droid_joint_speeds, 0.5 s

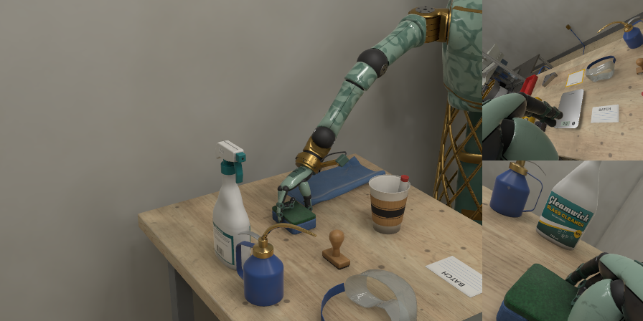R joints 83 27 -10 45 -29 15 65, 529 -430 920, 36 12 -92, 66 -73 16, 40, tips 13 3 105, 13 75 105, 5 37 62. L joints 141 5 84 83 104 87 -102, 378 -37 1297, 0 0 -100, -100 0 0, 81, tips 13 10 103, 18 -89 104, 3 -89 105. Torso joints 825. Camera 1943 -129 1739, -87 -26 -42, -27 96 -3

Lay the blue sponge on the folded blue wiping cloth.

[0.00, 0.00, 0.00, 0.00, 0.00, 0.00, 0.00, 0.74, 0.000, 0.009, 0.000, 0.000, -0.016, 0.000, 0.000, 0.000, -0.004, 0.00, 0.00, 0.00, 0.00, 0.00, 0.00, 0.00, 0.00, 0.000, 0.000, 0.000, 0.000, 0.000, 0.000, 0.000, 0.000, 0.000, 0.000]
